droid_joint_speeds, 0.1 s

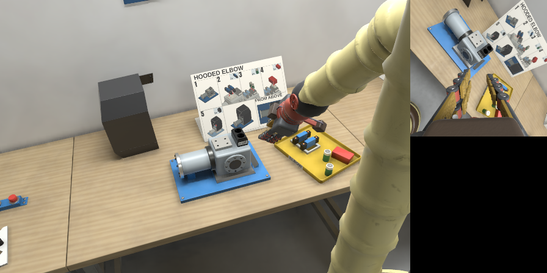R joints -24 -10 39 111 3 1 -57, 558 239 338, 57 26 -78, 82 -29 50, 34. Torso joints 381. Base. Camera -212 300 969, 76 13 -64, 10 -99 -9

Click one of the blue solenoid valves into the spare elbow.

[0.23, 0.51, -0.10, -0.57, -0.37, 0.56, 1.35, 0.74, 0.006, 0.000, 0.000, 0.00]
